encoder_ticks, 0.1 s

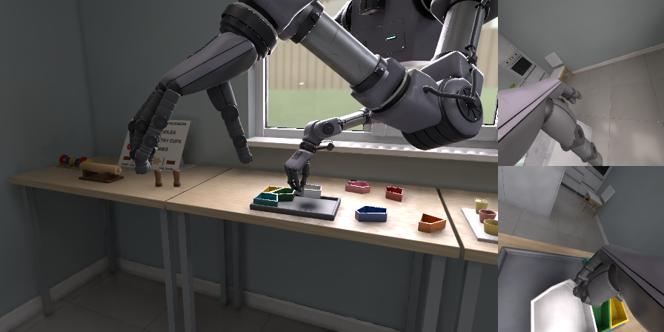R joints -48 9 125 19 -46 -22, 182 -268 73, -7 -3 -100, 93 37 -7, 0, tips 15 38 124, 21 52 125, 5 51 124, -12 42 56, -28 40 51. L joints 30 27 97 27 -88 3, 592 425 352, 0 0 -100, -100 0 0, 96, tips 15 12 123, 26 -105 124, 5 -106 125, -16 -106 122, -40 -102 103. Torso joints 677. Base. Camera 614 804 429, -21 -95 -23, -98 22 -1
1504,2153,3469,2259,1528,1795,0,15,38,124,21,52,125,5,51,124,-12,42,56,-28,40,51,2386,2356,3146,2353,1041,2081,96,15,12,123,26,-105,124,5,-106,125,-16,-106,122,-40,-102,103,677,0,0,2048

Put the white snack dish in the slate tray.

1533,2139,3460,2243,1466,1807,0,18,63,112,20,39,118,5,42,118,-12,42,56,-27,40,51,2386,2356,3146,2353,1041,2081,96,15,12,123,26,-105,124,5,-106,125,-16,-106,122,-40,-102,103,677,0,0,2048
